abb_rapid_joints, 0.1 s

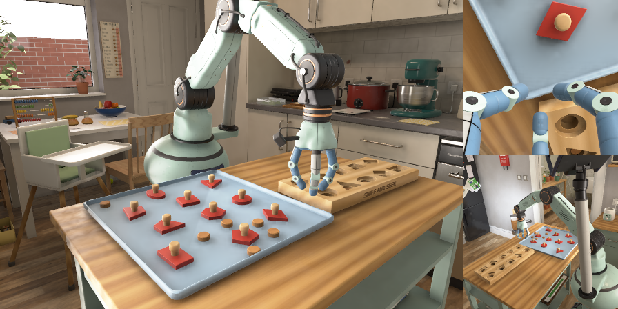R joints 6 38 76 1 59 -139, 582 -64 961, 0 1 -100, -67 74 0, 32, tips 0 -24 146, 21 12 146, -21 12 146. Torso joints 280. Base. Camera 1022 -637 1224, -76 59 -26, 61 79 0
MoveAbsJ [6.4,38.3,75.5,1.4,58.7,-139.2], vmax, fine, tool0;
g_MoveTo 32.1;
Set_thumb [0.0,-23.9,146.1];
Set_index [20.7,11.8,146.2];
Set_middle [-21.3,11.8,146.5];
Set_torso [280.0];
Set_base [0.0,0.0,0.0];

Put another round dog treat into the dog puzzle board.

MoveAbsJ [11.0,40.4,71.6,1.5,60.8,-145.8], vmax, fine, tool0;
g_MoveTo 32.3;
Set_thumb [0.0,-23.1,146.0];
Set_index [20.8,12.0,146.2];
Set_middle [-21.5,11.8,146.4];
